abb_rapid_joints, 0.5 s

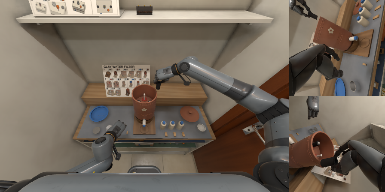R joints 50 61 -47 106 95 -48 -59, 614 -95 443, 43 15 -89, -10 99 12, 13, tips 17 26 124, 25 65 125, 6 46 64, -14 43 57. L joints -17 54 -52 131 -34 -52 40, 365 164 253, 34 30 -89, -81 58 -11, 20, tips 17 -21 124, 26 -72 125, 6 -44 74, -13 -40 66. Torso joints 924. Base. Head 0 50. Camera 127 0 874, 64 0 -77, 0 -100 0
T_ROB_R: MoveAbsJ [49.8,60.6,-47.1,106.3,95.0,-48.3,-58.9], vmax, fine, tool0;
T_ROB_R: g_MoveTo 13.0;
T_ROB_R: Set_thumb [16.6,25.8,123.6];
T_ROB_R: Set_index [25.2,65.2,125.0];
T_ROB_R: Set_middle [5.6,45.5,63.8];
T_ROB_R: Set_ring [-13.6,43.2,56.6];
T_ROB_L: MoveAbsJ [-16.9,54.3,-51.9,130.7,-33.9,-52.0,39.9], vmax, fine, tool0;
T_ROB_L: g_MoveTo 20.1;
T_ROB_L: Set_thumb [16.9,-21.1,123.7];
T_ROB_L: Set_index [25.8,-71.7,125.5];
T_ROB_L: Set_middle [5.6,-43.8,74.4];
T_ROB_L: Set_ring [-13.1,-40.3,66.3];
Set_torso [924.0];
Set_base [0.0,0.0,0.0];
Set_head [0.0,50.0];

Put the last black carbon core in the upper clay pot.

T_ROB_R: MoveAbsJ [55.7,49.7,-52.9,101.0,84.1,-46.6,-48.9], vmax, fine, tool0;
T_ROB_R: g_MoveTo 0.0;
T_ROB_R: Set_thumb [18.7,35.9,121.5];
T_ROB_R: Set_index [24.2,55.7,122.3];
T_ROB_R: Set_middle [5.6,44.7,64.3];
T_ROB_R: Set_ring [-13.5,42.8,56.6];
T_ROB_L: g_MoveTo 20.3;
T_ROB_L: Set_thumb [16.7,-20.5,123.7];
T_ROB_L: Set_index [26.2,-72.4,125.5];
T_ROB_L: Set_middle [5.6,-43.9,74.4];
T_ROB_L: Set_ring [-13.4,-41.0,65.6];
Set_head [0.2,50.0];
